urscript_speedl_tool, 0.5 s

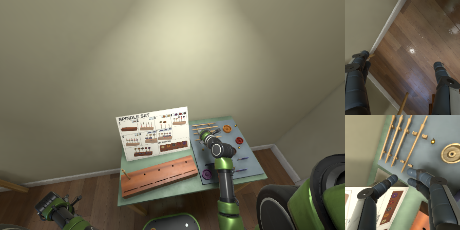R 187 726 450, 3 85 53, 61 40 -69, 18, tips 0 -18 145, 12 17 146, -12 17 146. L -595 976 124, -33 91 25, 67 42 -61, 126, tips 0 75 145, 12 -74 147, -12 -74 147. Base. Head -9 49. Camera 1657, 0 75 66, 100 0 0

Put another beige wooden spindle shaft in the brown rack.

speedl(in_tool([0.092, -0.009, 0.075, -0.42, -0.23, 0.44]), a=5) # right
rq_move(218) # right
set_thumb([0.000, 0.000, 0.000]) # right
set_index([0.000, 0.000, 0.000]) # right
set_middle([0.000, 0.000, 0.000]) # right
speedl(in_tool([0.000, 0.000, 0.000, 0.00, 0.00, 0.00]), a=5) # left
rq_move(0) # left
set_thumb([0.000, 0.000, 0.000]) # left
set_index([0.000, 0.000, 0.000]) # left
set_middle([0.000, 0.000, 0.000]) # left
set_base([0.000, 0.000, 0.000])
set_head([0.00, 0.00])
